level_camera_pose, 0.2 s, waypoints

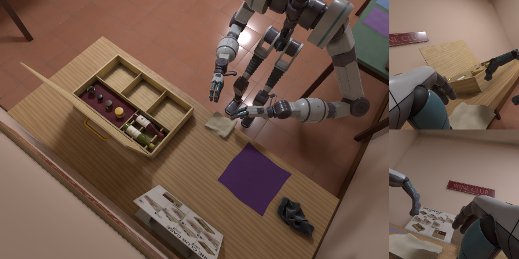R 234 1330 788, -13 48 -87, -32 -85 -42, 75, tips 21 10 153, 30 105 155, 5 106 154. L 358 1305 662, -62 79 3, 77 59 24, 71, tips 21 -12 154, 30 -104 154, 6 -104 154. Base. Camera 2197, 7 91 40, 100 -8 0
R559832447487548413468415458075t500500500i500500500m500500500 L589826416438579503577559524071t500500500i500500500m500500500 B500500500

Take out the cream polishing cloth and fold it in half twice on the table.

R560834446487547413469415459075 L591828417432573497569566530074t500501500
